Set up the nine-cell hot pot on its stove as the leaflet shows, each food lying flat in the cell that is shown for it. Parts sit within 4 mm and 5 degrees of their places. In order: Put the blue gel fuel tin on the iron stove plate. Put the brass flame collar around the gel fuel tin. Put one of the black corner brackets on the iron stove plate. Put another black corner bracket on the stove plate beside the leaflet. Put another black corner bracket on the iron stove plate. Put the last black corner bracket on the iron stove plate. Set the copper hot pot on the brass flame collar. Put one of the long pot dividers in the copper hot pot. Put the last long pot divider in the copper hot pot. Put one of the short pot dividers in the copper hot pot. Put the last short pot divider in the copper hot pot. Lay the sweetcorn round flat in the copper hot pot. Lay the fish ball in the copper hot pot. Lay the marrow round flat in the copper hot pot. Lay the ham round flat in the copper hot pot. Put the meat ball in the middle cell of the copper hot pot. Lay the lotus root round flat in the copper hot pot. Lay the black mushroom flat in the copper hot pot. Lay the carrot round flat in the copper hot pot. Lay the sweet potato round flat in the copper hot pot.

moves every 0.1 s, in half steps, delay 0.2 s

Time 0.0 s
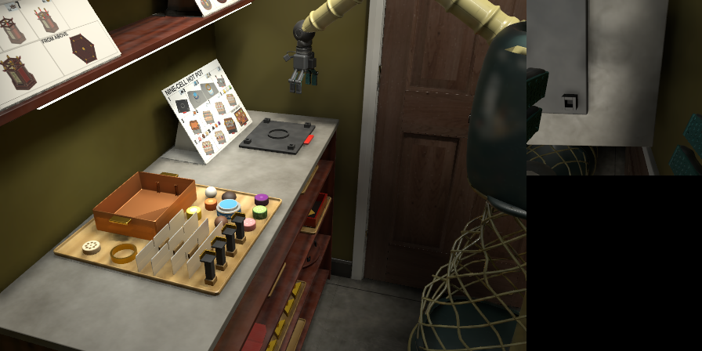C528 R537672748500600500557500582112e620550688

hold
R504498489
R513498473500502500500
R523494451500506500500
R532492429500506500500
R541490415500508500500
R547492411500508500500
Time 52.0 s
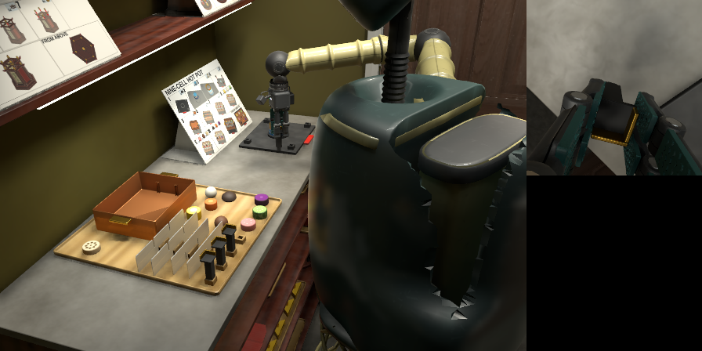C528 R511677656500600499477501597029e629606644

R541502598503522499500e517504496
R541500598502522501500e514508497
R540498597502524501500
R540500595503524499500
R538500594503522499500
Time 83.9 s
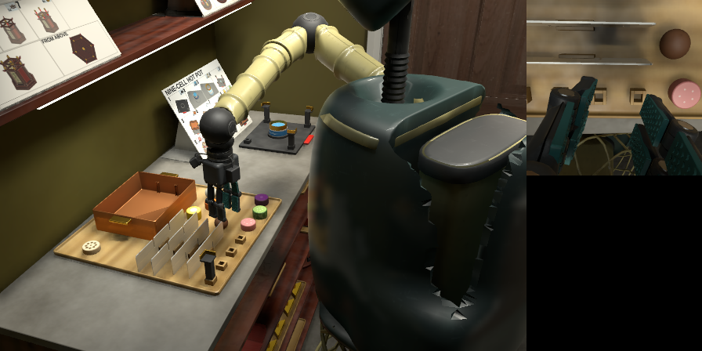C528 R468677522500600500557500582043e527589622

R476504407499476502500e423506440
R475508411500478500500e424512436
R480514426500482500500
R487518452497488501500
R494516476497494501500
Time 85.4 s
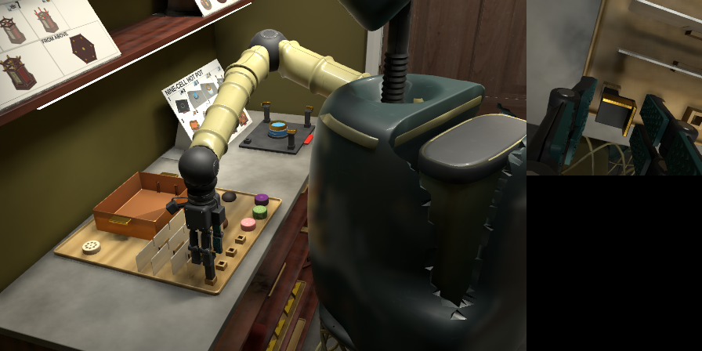C528 R461687494500600500536500593043e502594602

hold
R500500500
R500500500500500500479
R500500500
hold
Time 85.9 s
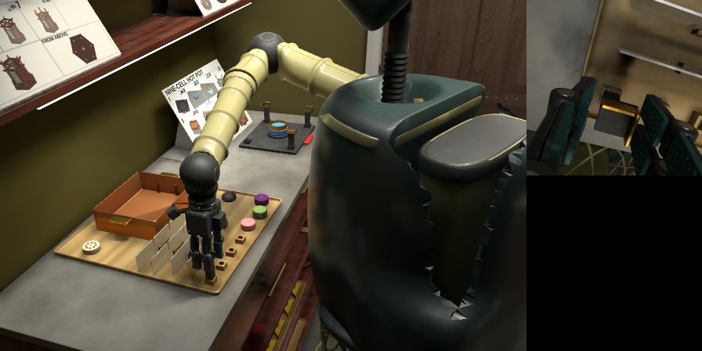C528 R461690494500600500536500593042e501596602

hold
R500496500
R502478501
R502456505500500500490e514478508
R503440520500496500500e528474522
R504436545501490498500e544472536
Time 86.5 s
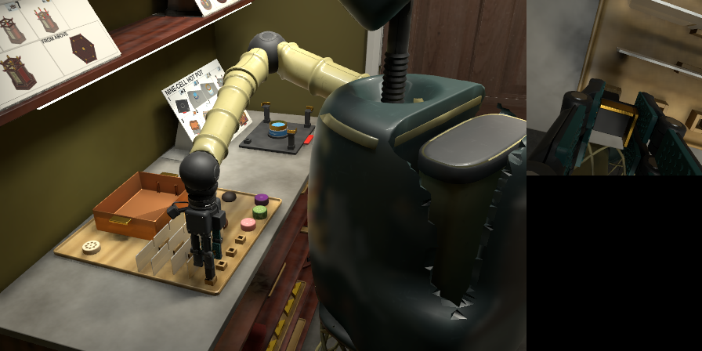C528 R461688494500600500536500593029e502595602

R507448571501484498500e561480554
R509466592500480500500e575492566
R510482601500478500500e580504570
R511494603501476498500e580510565
R509500604501474498500e580512559
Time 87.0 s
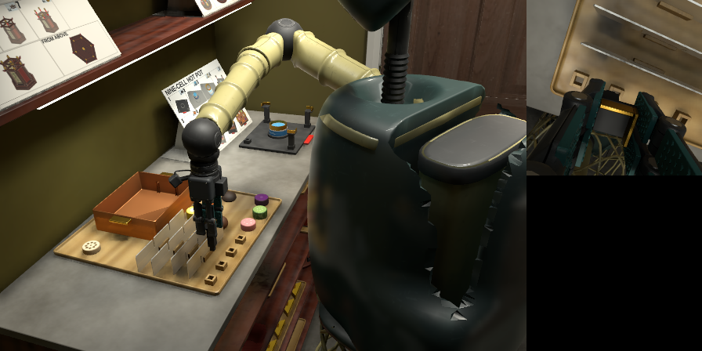C528 R463674509499600500525500597029e516589614

R507502604502474501500e582514555
R506502607502476501500e583516552
R507502608501476498500e583516547
R507502608501476498500e580518542
R507502608502474501500e582514538
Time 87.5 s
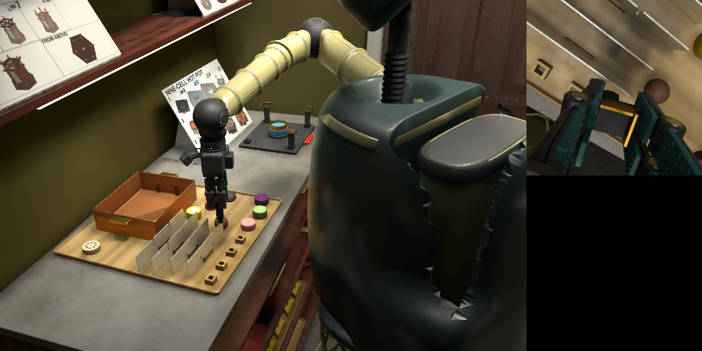C528 R465673538500600500502501600029e539594631

R509500609502474501500e583512534
R513500610502476501500e583516530
R514502608503476499500e578514526
R513502606501476498500e571514521
R510500607500474500500e567510515
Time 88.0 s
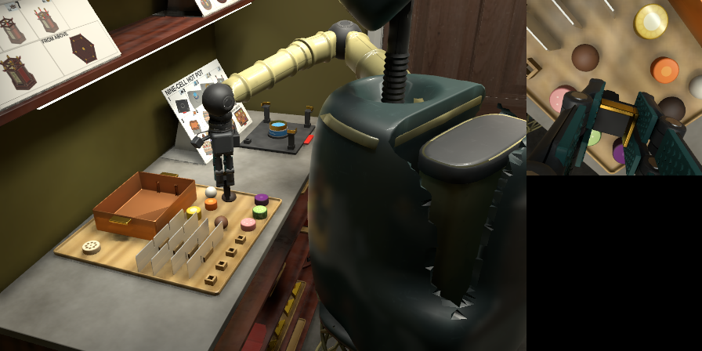C528 R468674569500600499478501597029e563599641

R507500608502474501500e561512513
R509502611502476501500e556514511
R509504611503476499500e552512510
R507504608503474499500e547512507
R506502607502474501500e541510505
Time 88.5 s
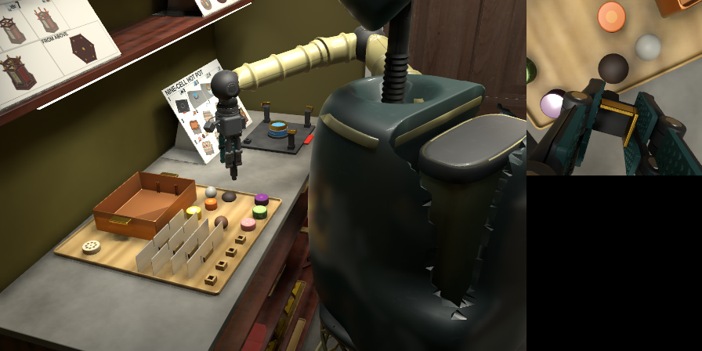C528 R471675599500600499455501589029e581603646

R506500607500476500500e533512504
R505500609500476500500e526514504
R505500609502476501500e523508502
R505500609502476501500e516510502
R507498610502474501500e510510502
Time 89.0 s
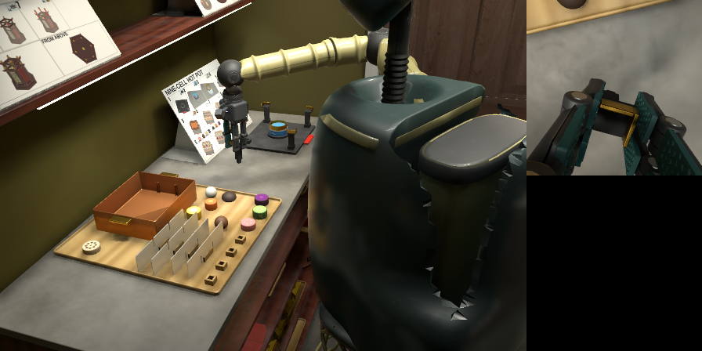C528 R473676630501600499435501576029e591606647

R509498611502474501500e508506501
R507498608502476501500e502506501
R508498606502476501500e497508501
R507498604502476501500e496508500
R508500600502476501500e487508501
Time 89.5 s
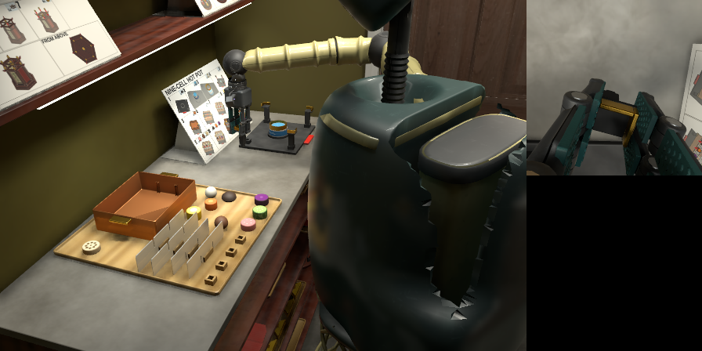C528 R476676661501600499418501558029e595609648

R509508594503478499500e487508499
R509516583504480500500e485510501
R504524555502486501500e487516501
R499526530502492501500
R498516510
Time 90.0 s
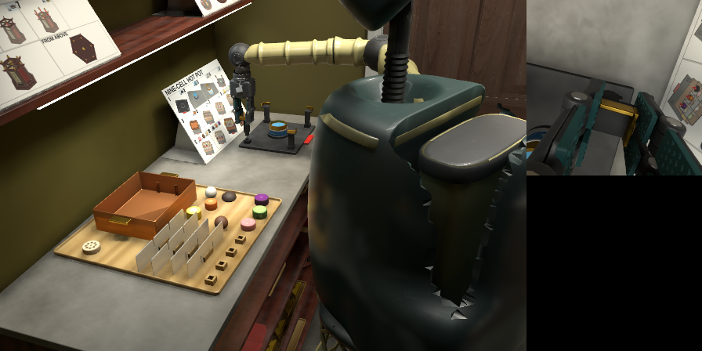C528 R479678688501600500408501539029e592612648

hold
hold
hold
hold
hold
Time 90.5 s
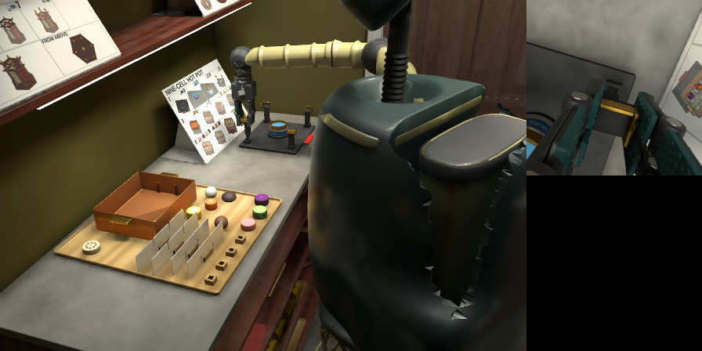C528 R479682692500600501406500535029e591614648

R497498497
hold
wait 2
R500506500
R499514502
R498520499
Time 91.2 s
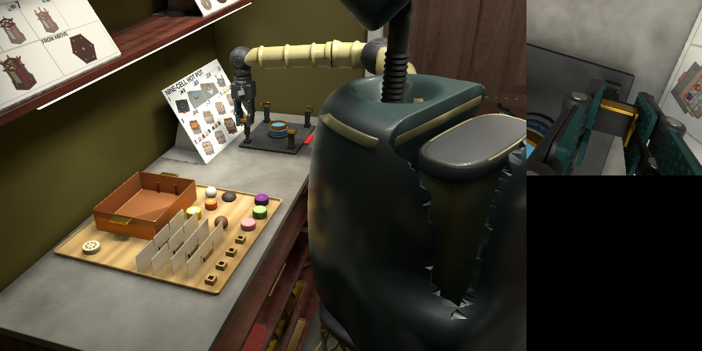C528 R479682692500600501406500535029e590614648

R499518497
R500514500500500500500
R498508499
hold
R499500497
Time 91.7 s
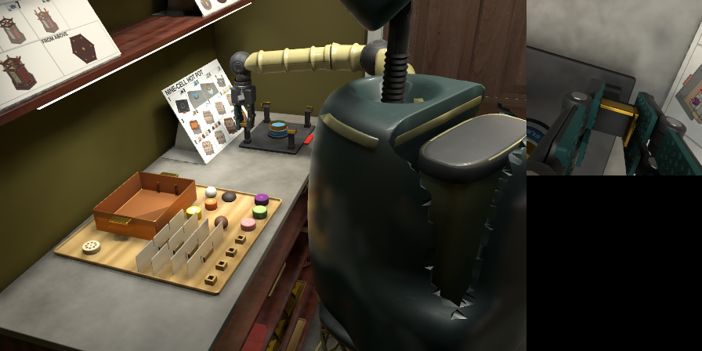C528 R479687692500600500406500535029e589615648

hold
hold
R499500497500500500514
R499500497500500500510
hold
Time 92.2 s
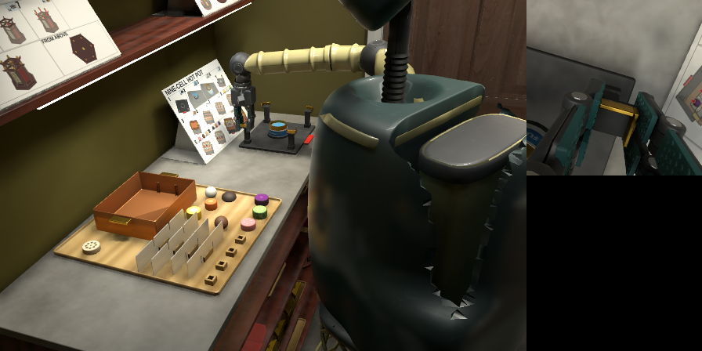C528 R478687692500600500406500535029e589615648

R500498500
R500496500
R498480499e500498500
R497462497e503490499
R494454483e503484499
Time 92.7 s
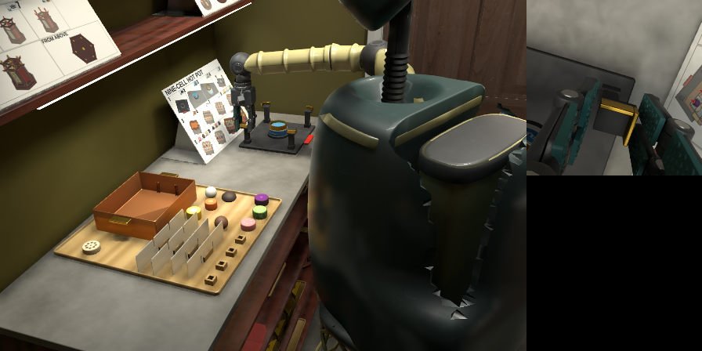C528 R478687692500600500406500535039e589615648

R487456463
R477474437
R471494416
R464500405e486494499
R459498401500500500476e481502499
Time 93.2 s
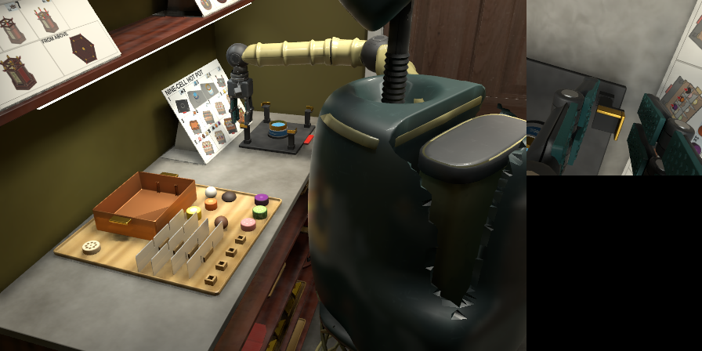C528 R475678684500600500407500535039e590611648

R459500401e477498498
R463502402498498499500e475496497
R466504401e469498497
R463506396e467498496
R461504397e464496494
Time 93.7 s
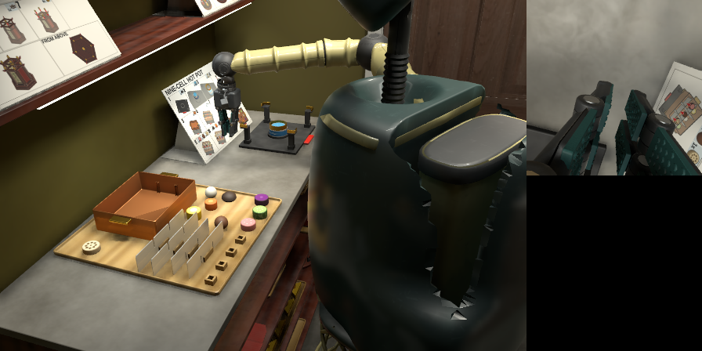C528 R465678658500600501406500535015e585610647

R461500397e458492492
R463496396e456492492
R465498396e454496491
R463500396e447496488
R461504395e439498485
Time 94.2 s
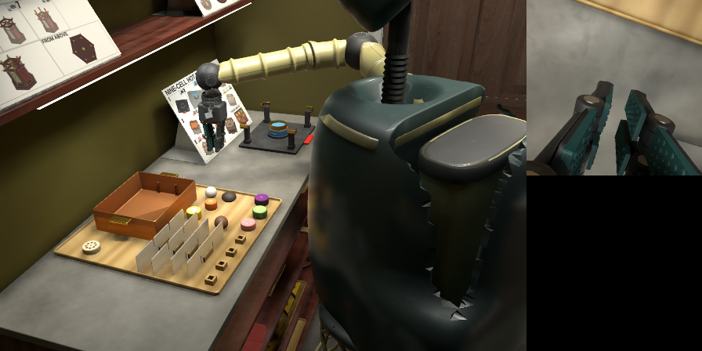C528 R455678629501600501406500535015e573608646

R461502397e438496482
R463502397e437494480
R463500397e432494476
R463500397e431496473
R464502398e432498471
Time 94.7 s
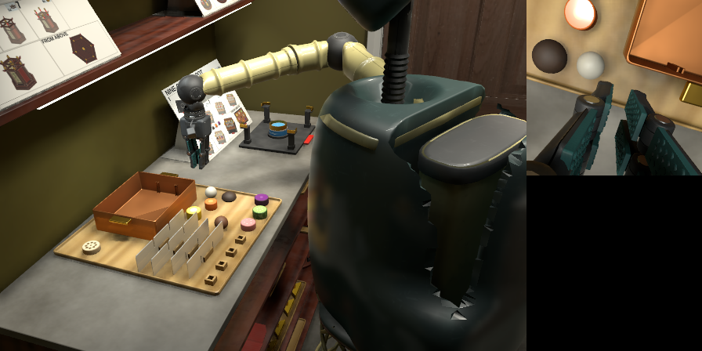C528 R445679601501600500406501535015e557607641

R467504403e435504473
R468508412500498500500e440504472
R470512422e444506472
R477518442
R486520464
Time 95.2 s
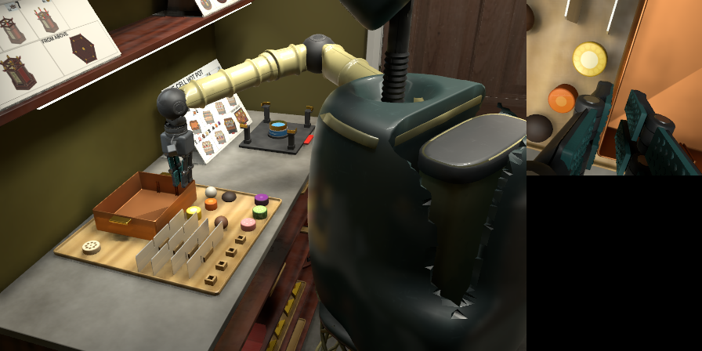C528 R435680574501600500406501534015e538606633

R496514483499500502500
hold
hold
hold
R498514499
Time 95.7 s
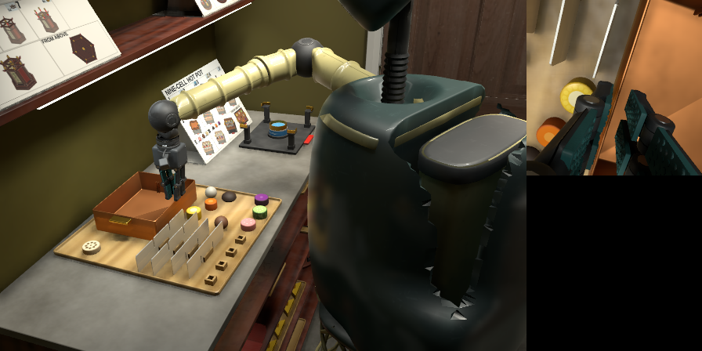C528 R432684565501600501406500534015e531608629

R500528500
R501536498e497522501
R503538499e500530504
R503536499
R501530498
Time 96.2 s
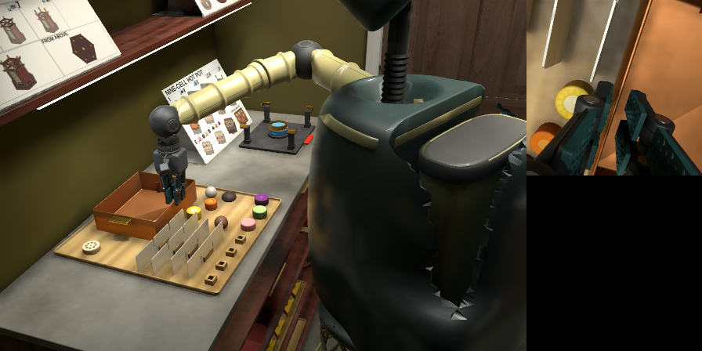C528 R432689565500600500406500534015e531610629

R501522498
R500510500
R500504500
hold
R500500500500500500485
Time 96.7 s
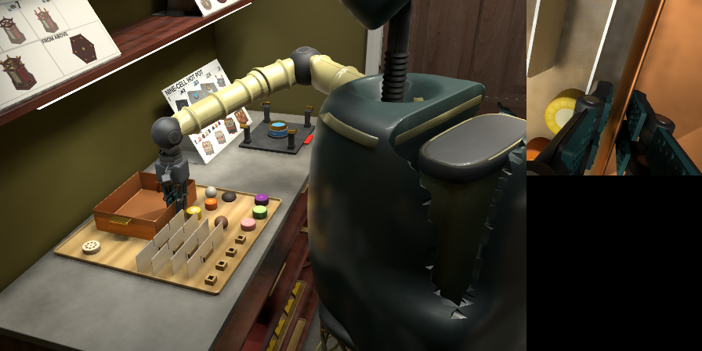C528 R432696564500600500406500534015e530614630

hold
R500498500
hold
R500496500
R501480498499500502500
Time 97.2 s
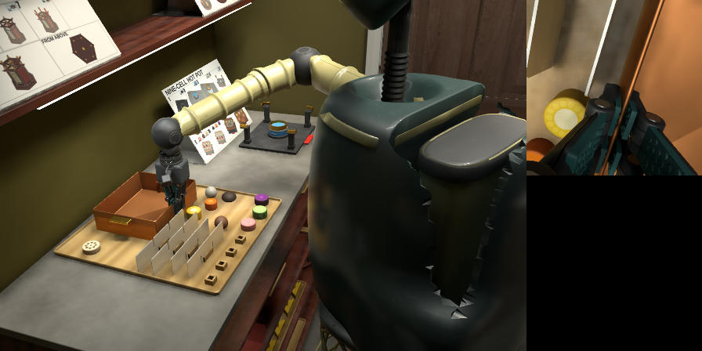C528 R432696565500600500406500534003e530614630

R501460498501500503500e509482504
R499444497500500504500e508472501
R498434499503500508500e512464502
R506428507505500510500e524462509
R519436518
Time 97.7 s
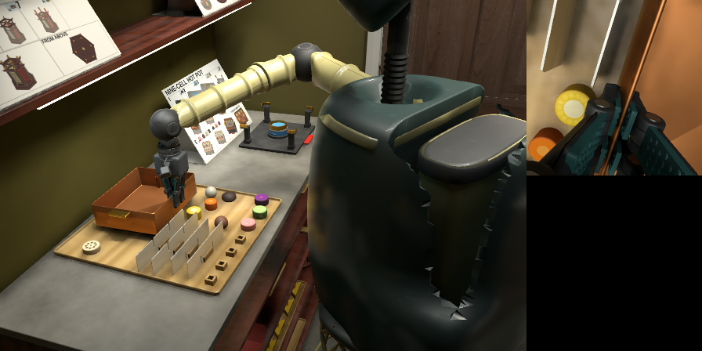C528 R432688564501600500406501534003e531611630

R539456539502500507500e556474526
R558476555e576488536
R573486567502502505500e595498543
R578486571e604496542
R578486569e604492536
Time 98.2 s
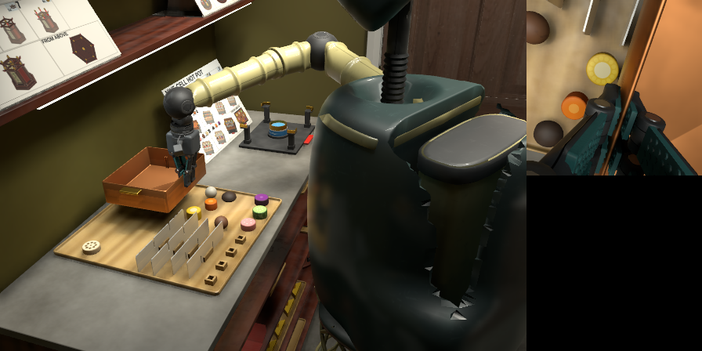C528 R442677574498600501406498534003e542604635

R579488567e602492529
R579486567e608496527
R578482569e607498522
R576480568e607500518
R575482568
